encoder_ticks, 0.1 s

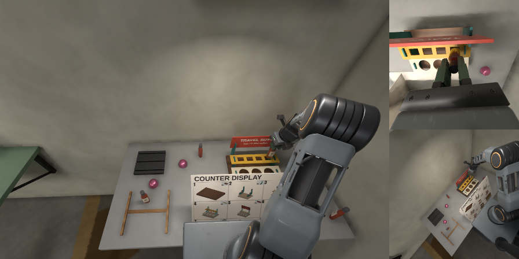R joints 32 36 102 16 32 -52, 498 -239 976, 23 3 -97, 13 -99 1, 18. Torso joints 592. Base. Camera 19 164 1620, 68 -2 -73, -3 -100 0
2409,2461,3212,2230,2408,1451,18,592,0,0,2048

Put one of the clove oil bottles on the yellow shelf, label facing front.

2410,2464,3216,2243,2400,1447,0,592,0,0,2048
